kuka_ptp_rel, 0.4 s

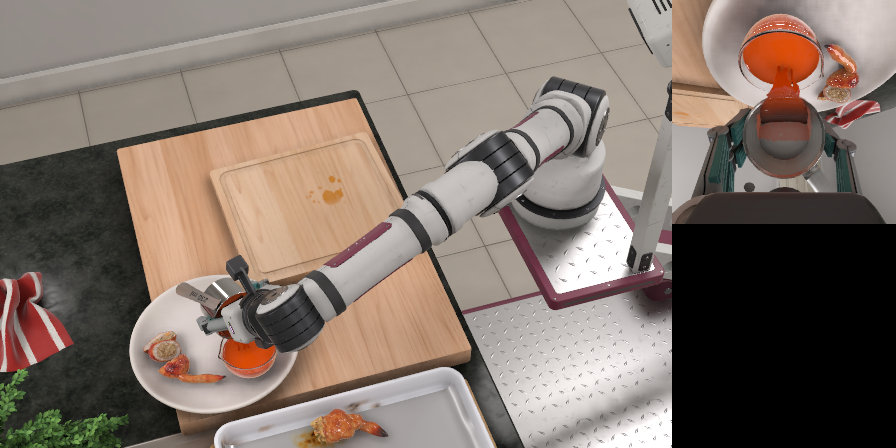R joints -48 58 -37 50 -15 84 -81, 919 211 141, 23 -69 -69, 95 31 0, 77. Torso joints 381. Camera 1022 1238 1445, -17 -65 -74, -96 28 -3

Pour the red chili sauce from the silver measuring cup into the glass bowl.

PTP_REL {A1 -2.46, A2 3.46, A3 -2.60, A4 -1.48, A5 -4.38, A6 2.20, A7 1.75}
GRIP(60.1)
